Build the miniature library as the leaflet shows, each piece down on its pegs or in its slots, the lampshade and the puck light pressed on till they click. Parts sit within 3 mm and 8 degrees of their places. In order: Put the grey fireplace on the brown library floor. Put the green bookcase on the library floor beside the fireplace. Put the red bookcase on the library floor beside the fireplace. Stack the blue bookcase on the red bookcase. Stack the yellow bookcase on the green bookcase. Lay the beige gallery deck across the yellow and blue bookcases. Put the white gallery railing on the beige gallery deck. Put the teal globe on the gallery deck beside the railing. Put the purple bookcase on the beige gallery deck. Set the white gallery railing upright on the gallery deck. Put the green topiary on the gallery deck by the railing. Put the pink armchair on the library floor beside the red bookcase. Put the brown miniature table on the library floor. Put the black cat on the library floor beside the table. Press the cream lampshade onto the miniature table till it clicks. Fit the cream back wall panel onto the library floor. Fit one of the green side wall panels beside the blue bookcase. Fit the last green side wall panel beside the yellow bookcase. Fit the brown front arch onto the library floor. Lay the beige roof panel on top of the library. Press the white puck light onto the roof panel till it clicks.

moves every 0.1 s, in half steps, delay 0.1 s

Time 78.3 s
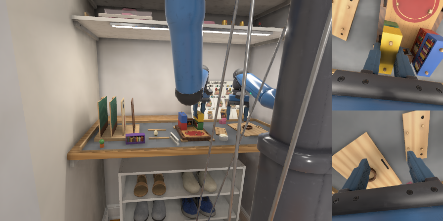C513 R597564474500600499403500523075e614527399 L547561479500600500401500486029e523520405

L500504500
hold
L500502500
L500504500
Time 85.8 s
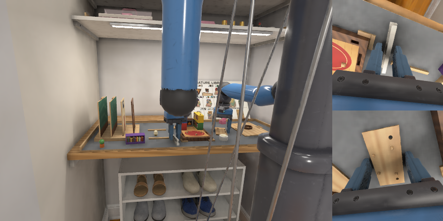C513 R578581475499600500402500521068e610516402 L513579440500600500404500471024e511518360

R502500500500500500495 L500506500
hold
R500498500
L500500500500500500495
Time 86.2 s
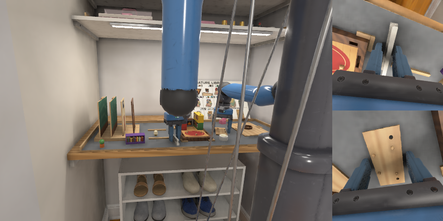C513 R579581475499600500402500521071e610516402 L513581440500600500404500471024e511518360

R500500500500500500495
R500500500500500500495
R500500500500500500495 L500498500502500500495
R500498500500500500495 L500498500500500500495
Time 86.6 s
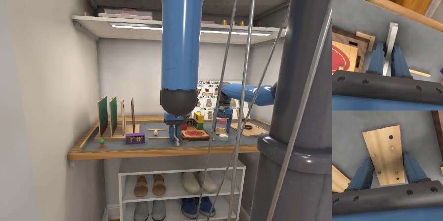C513 R579581475499600500402500521061e610516402 L513581440500600500404500471019e511518361

R500498500500500500495 L500500500500500500495
R500500500 L500500500500500500496
R500500500500500500495 L500500498500500500497
hold
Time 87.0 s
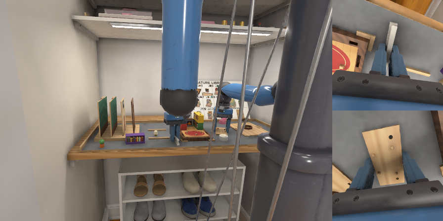C513 R579581476499600500402500521056e610516402 L513581440500600500404500471012e511518360

L500500500500500500497
L500500500500500500497
L500500500500500500497
L500500500500500500497
L500500500500500500497
L500500500500500500497
R500498500 L500500500500500500497
R500488500500502500500 L500500500500500500497
R500474500500506500500 L500500500500500500497
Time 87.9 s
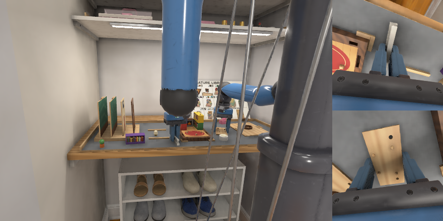C513 R579581476499600500402500521056e610516402 L513581440500600500404500471012e511518360

R500456500500512498500 L500500500500500500497
R498440504500516498500 L500500500500500500497
R495434507500520500500 L500500500500500500497
R492434505500522500500 L500500500500500500497
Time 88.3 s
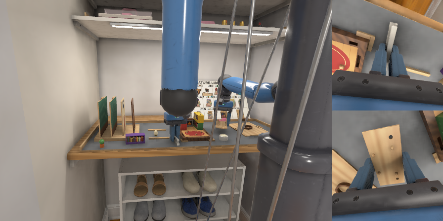C513 R578570476500600500405500531056e609516402 L513581440500600500404500471012e511518360

R489448505500526498500 L500500500500500500497
R481464506500530500500 L500500500500500500497
R474476505500530500500 L500500500500500500497
R472482505500530500500 L500500500500500500497
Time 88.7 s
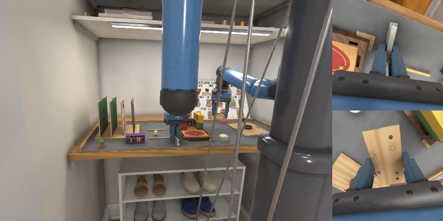C513 R575560477500600500414500550056e608515405 L513581440500600500404500471012e511518360

R470484505500532500500 L500500500500500500497
R472486505500532500500 L500500500500500500505
R472486505500530500500
R470486505500530502500
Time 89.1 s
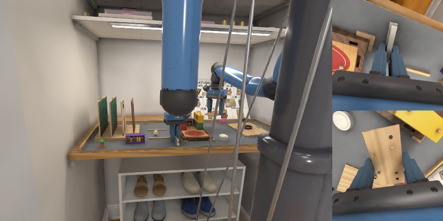C513 R569556478501600500428500570056e605514408 L513581440500600500404500471012e511518360

R472486505500532502500
R473484507500532500500
R471486507500530500500
R465488508500530500500
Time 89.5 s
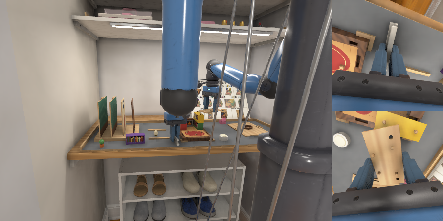C513 R561553480500600500450500587056e600512413 L513581440500600500404500471012e511518360

R454492505500530502500
R444496502500530502500
R434500501500530502500
R430502502502530502500
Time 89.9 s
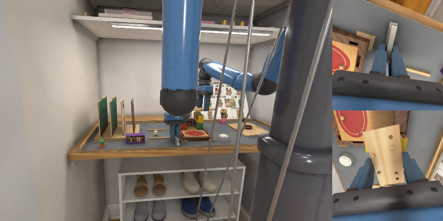C513 R549552481500600500472500596056e594509417 L513581440500600500404500471012e511518360

R438506501502524502500
R450508499500518502500
R464506498
R477506496
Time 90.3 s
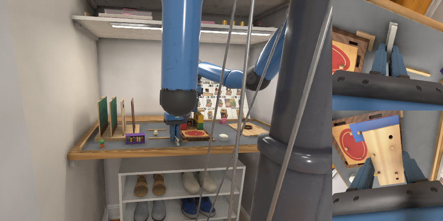C513 R538554481499600501486499599056e589506419 L513581440500600500404500471012e511518360

R488504497
hold
hold
hold
R502500502500502500500
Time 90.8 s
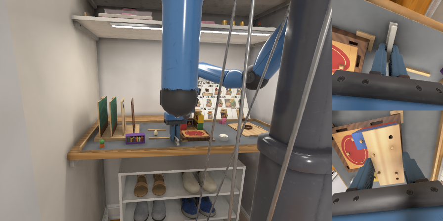C513 R536554480499600501485499599056e587506419 L513581440500600500404500471012e511518360

R502502504
R502504502500502500500
R500504502
hold
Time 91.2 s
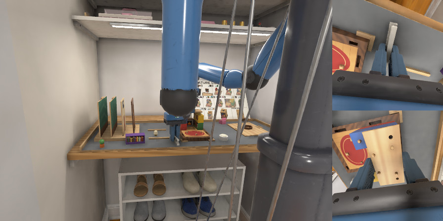C513 R536555481499600501487499599056e588506419 L513581440500600500404500471012e511518360

hold
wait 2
R500502498
R500504498
R500504500
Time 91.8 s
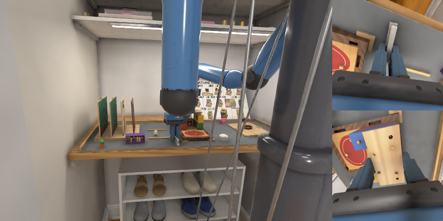C513 R536556481499600501487499599056e587506419 L513581440500600500404500471012e511518360

R502504500
R502504500
R500504500
R500504500
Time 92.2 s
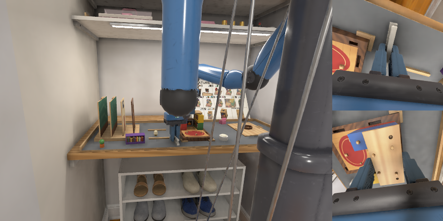C513 R536557481499600501487499599056e588506419 L513581440500600500404500471012e511518360

R500504500
R500504500
hold
R500504500
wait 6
R500500500500500500500
hold
hold
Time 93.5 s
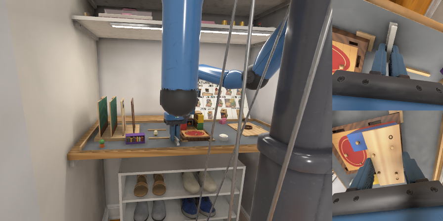C513 R536557481499600500487499599056e587506420 L513581440500600500404500471012e511518360

hold
R500500500500500500515
hold
hold
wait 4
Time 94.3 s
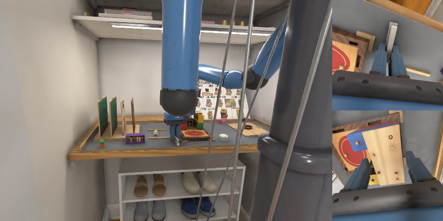C513 R536557481499600500487499599071e587506420 L513581440500600500404500471012e511518360

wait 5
R500496500
R502488500
R506476499 L500496500500498500500
R514462496500498500500 L500488500502496500500
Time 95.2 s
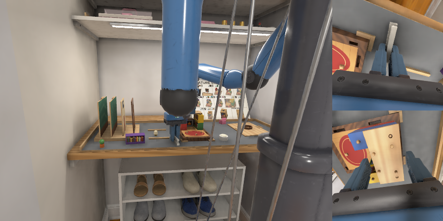C513 R537555481499600500487499599071e587506420 L513581440500600500404500471012e511518360

R528462495500492500497 L500476500502492500500
R551478492500482500507 L500460502504488500500
R571492490500472500505 L501450506504484500500
R581502489500468498500 L501442508504482500500
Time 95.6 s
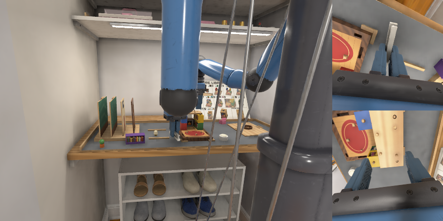C513 R545549480499600501477499597068e591508418 L513574441500600503407501464012e511518359

R585506487500470498505 L501442510506480499500
R585508487500470498500 L505452513504478500500
R583508487500468498496 L508464515502476500500
R581506489500468498500 L510474517502474498500
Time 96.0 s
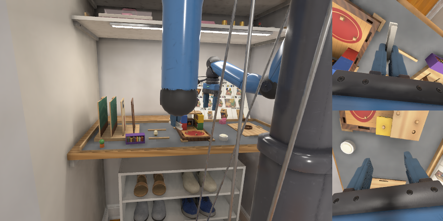C513 R564550477499600501454499589059e601513411 L514562444500600506414503449012e511518361

R579504489498470498497 L512482519502474496500
R581506489498470498500 L514486521502476496500
R581508489500468498500 L516486520500476498500
R577512490500468500500 L516488518500474498500
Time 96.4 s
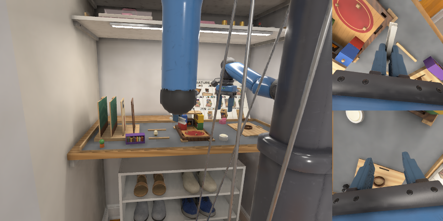C513 R582552475500600500434500575056e609516404 L517558448501600507426505433012e511519365

R573516490500470500500 L516486520502474496500
R571518490500470498500 L516486518502476496500
R571520488500468498496 L514486519500476498500
R571520488500468500500 L514486519500474498500
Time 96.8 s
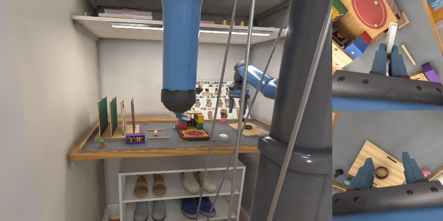C513 R599555473500600500418500557056e614517398 L520556452501600508441507420012e511519370

R571518488502470500500 L514488519502474496500
R571516488502470498505 L516488516502476496500
R573518488500468498500 L516488516502476498500
R573522486500468498500 L514486519502474498500
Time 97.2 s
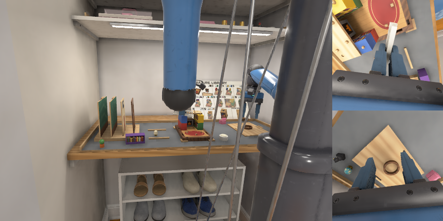C513 R617560470499600500405499532051e617518392 L524552457502600509460509409012e512518376

R573522486500468498500 L514486521500474496500
R573520488500470500500 L515486523500474496500
R573520486500470500497 L517488524500474498500
R573520486500468498500 L519492524500476498500
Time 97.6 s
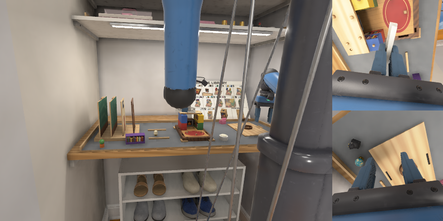C513 R631564467499600500401499512048e618518390 L527550461502600509477510403012e513518380

R569518488500470498500 L519494526498476498500
R559514491500474498500 L519498528496476498500
R546512493500480498500 L521500530494476499500
R530508497500486500500 L522502532494474499500
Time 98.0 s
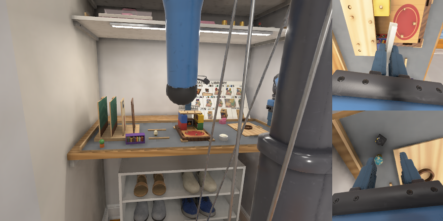C513 R646568465500600500400500490048e620518390 L531549467502600507496507400012e515516387

R518504500500492500503 L520502532494476499500
L517504526494482501500
L512506521496488500500
L508508515496494500500
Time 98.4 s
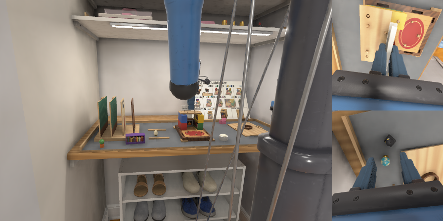C513 R649569464499600499401499485051e620518391 L536550474501600502513502401012e518513398

R500498498502500500496 L503506510496498500500
L500502504498500500500
hold
R500500500498500500506
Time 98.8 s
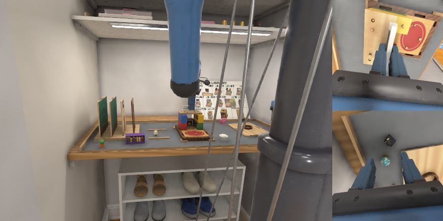C513 R649569464500600500401500485051e620518390 L536551476501600500514500401012e519512400

hold
hold
hold
hold
L500504500
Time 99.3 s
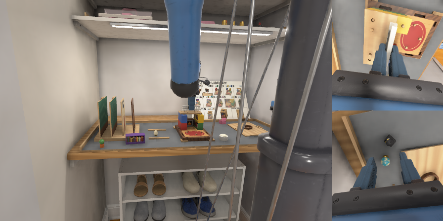C513 R649569464499600499401499485047e620518391 L536551475501600500514500401012e518512400

L500508500498500500500
L500508500
hold
L502502500
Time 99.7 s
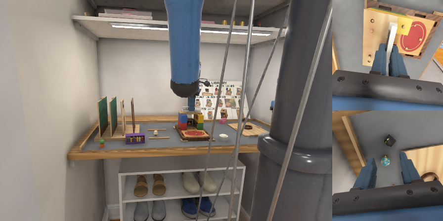C513 R649569464499600499401499485047e620518391 L536553476500600499514499401012e519512400

hold
hold
hold
L498500500
L498502500
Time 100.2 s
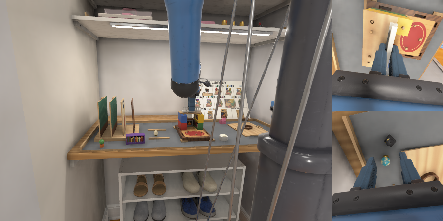C513 R649569464499600499401499485047e620518391 L537553476500600499514499401012e519512400

L500504500
L500506500
L500506498
hold
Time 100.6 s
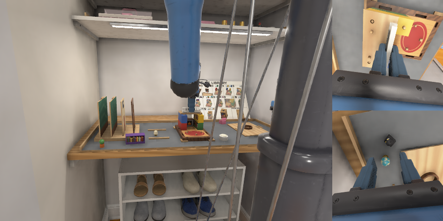C513 R649569464499600499401499485047e620518391 L536554476500600499514499401012e519512400

L500502500
L500502500
L500504500
hold
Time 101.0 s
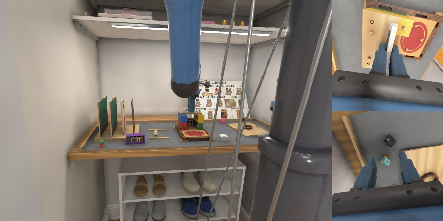C513 R649569464499600500401499485047e620518391 L536555475500600499514499401012e518512400

L500504500
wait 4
L500506500500500500500
hold
hold
L500500500
hold
hold
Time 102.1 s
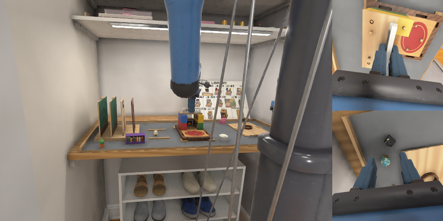C513 R649569464499600499401499485047e620518391 L536555475500600499514499401012e519512400

hold
hold
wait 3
R500504502502500500496 L500500500500500500514
R502506504
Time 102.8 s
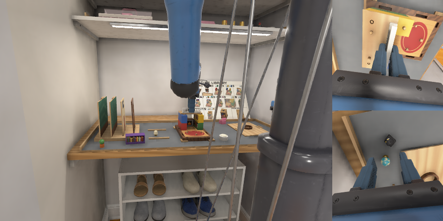C513 R649569464499600500401499485047e620518391 L536555476500600499514499401012e519512400

R505508506
R505512508500502498500
R503514508500502498496
R503516510
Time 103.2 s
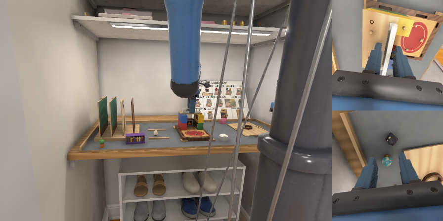C513 R650572466500600500401500486039e621518392 L536555476500600499514499401026e519512400

R505516508500500500496
R505516506 L500498498
R502518504 L500490498
R500518504 L498482498502502500505
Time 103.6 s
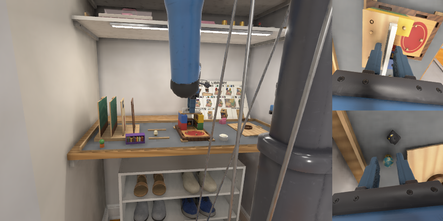C513 R651576468500600500401500486035e621518393 L536554475500600499514499401026e519512400

R500518502 L494470497506504499500
R500516500 L487464491506506499513
R500514500 L471478477506516501500
R500512500 L456498465504526504525
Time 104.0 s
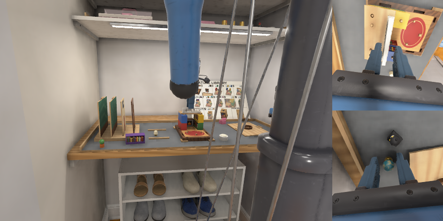C513 R651579468500600500401500486035e621518394 L534548474500600503510503401031e518513398

R500508500 L447506459504530504500
R500504500 L447506459504532504512
R502502500 L447508459502532504500
R502500500500502500496 L448510461502530504512
